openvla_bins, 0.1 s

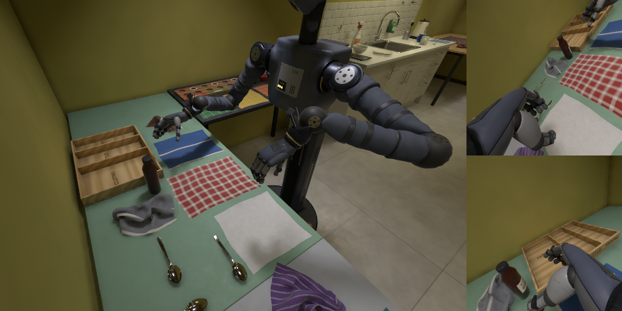R -293 -82 999, -20 94 -28, -98 -17 12, 88, tips 15 -5 125, 21 98 125, 4 98 125, -12 99 122, -28 98 106. L 110 59 739, -2 79 61, 98 -11 17, 44, tips 15 -17 124, 21 -77 125, 4 -76 125, -12 -77 122, -27 -80 110. Base. Camera 732, 2 -79 -61

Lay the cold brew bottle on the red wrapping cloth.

125 140 123 122 132 130 233 128 128 128 128 128 128 128 128 128 128 128 128 128 128 128 136 135 129 128 130 131 119 128 128 128 128 128 128 128 128 128 128 128 128 128 128 128 128 128 128
